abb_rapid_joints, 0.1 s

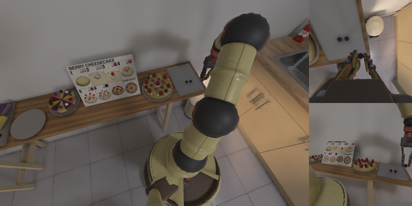R joints 52 20 30 82 0 47 -30, 407 -482 117, 0 0 -100, -38 -92 0, 21. Torso joints 250. Base. Camera 33 152 865, 43 -24 -87, -49 -87 0
MoveAbsJ [52.1,19.7,30.1,82.5,0.1,47.4,-29.7], vmax, fine, tool0;
g_MoveTo 21.0;
Set_torso [250.3];
Set_base [0.0,0.0,0.0];

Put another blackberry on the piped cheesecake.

MoveAbsJ [48.7,17.2,30.1,84.4,0.2,48.1,-28.2], vmax, fine, tool0;
g_MoveTo 16.4;
Set_base [-0.1,-0.2,0.0];
